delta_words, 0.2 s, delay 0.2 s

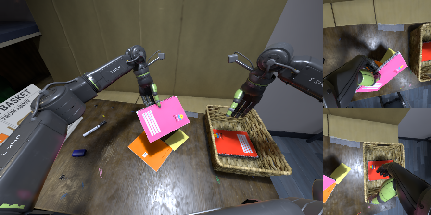R 277 351 307, -42 81 -41, 57 59 57, 80, tips 15 -1 124, 21 94 125, 4 94 125, -12 95 122, -27 96 107. L -14 366 367, 42 50 -75, 9 -85 -52, 2, tips 16 -47 122, 21 -64 125, 4 -63 124, -12 -61 121, -27 -61 109. Base. Head -8 46. Camera 1352, 0 72 69, 100 0 0

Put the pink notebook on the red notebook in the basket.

R right 0t500500500r500500499l500500500 L right 0 tipaway 0 close 2t500477489i500515495m500506497r501503499l500500500 B513496448 E501500
